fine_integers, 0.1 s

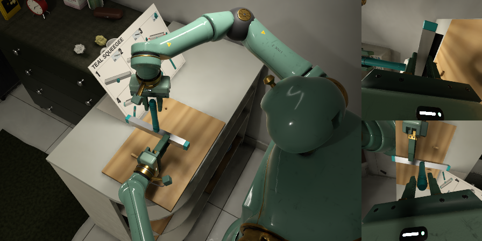R 519 -63 288, 0 0 -100, 92 39 0, 30. L 473 -46 144, 1 -100 0, 0 0 -100, 25. Base. Camera 131 428 1090, 29 -49 -82, -88 -48 -2
51927,-6318,28758,-17276,-26186,-47,3046,47325,-4589,14427,-41,22232,-22125,2517,0,0,0

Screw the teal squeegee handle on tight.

51847,-6325,28802,-10300,-29637,-158,3045,47295,-4602,14484,-7,22198,-22128,0,-7,-2,0
